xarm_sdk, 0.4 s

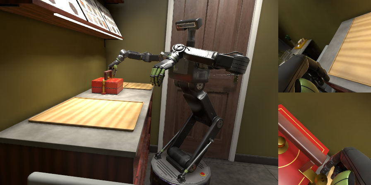R 464 -507 993, 0 0 -100, 90 -43 0, 10, tips 11 30 125, 18 65 125, 6 44 75, -10 41 66, -22 40 60. L 503 293 1048, 20 5 -98, -95 -23 -21, 24, tips 15 -27 124, 21 -66 125, 4 -67 126, -12 -66 122, -27 -69 109. Base. Camera 1006 1049 1196, -46 -86 -22, -89 46 4
right.set_servo_cartesian([464.3, -507.2, 993.0, -179.8, 0.0, 64.4])
right.set_gripper_position(89)
right.move_thumb(11.3, 29.6, 124.7)
right.move_index(18.3, 65.0, 125.4)
right.move_middle(6.4, 44.4, 74.7)
right.move_ring(-10.2, 41.4, 66.3)
right.move_little(-21.6, 40.0, 60.3)
left.set_servo_cartesian([502.6, 293.4, 1048.2, -167.9, 0.1, -76.7])
left.set_gripper_position(217)
left.move_thumb(15.0, -27.0, 124.2)
left.move_index(21.0, -66.3, 125.3)
left.move_middle(3.6, -66.5, 125.6)
left.move_ring(-12.2, -66.3, 121.6)
left.move_little(-27.3, -68.7, 109.1)
base.move(0.0, 0.0, 0.0)

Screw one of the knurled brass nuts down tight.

right.set_servo_cartesian([464.3, -507.2, 993.2, -179.8, 0.0, 64.3])
right.set_gripper_position(152)
right.move_thumb(17.4, 23.2, 124.8)
right.move_index(14.3, 71.3, 125.3)
right.move_middle(6.4, 44.3, 74.3)
right.move_ring(-10.2, 41.4, 65.6)
right.move_little(-21.2, 40.0, 60.0)
left.set_servo_cartesian([502.6, 293.5, 1048.2, -167.9, 0.0, -76.7])
left.set_gripper_position(218)
left.move_thumb(15.0, -26.7, 124.4)
left.move_index(21.0, -66.1, 125.3)
left.move_ring(-12.2, -66.5, 121.7)
left.move_little(-27.4, -68.8, 109.2)
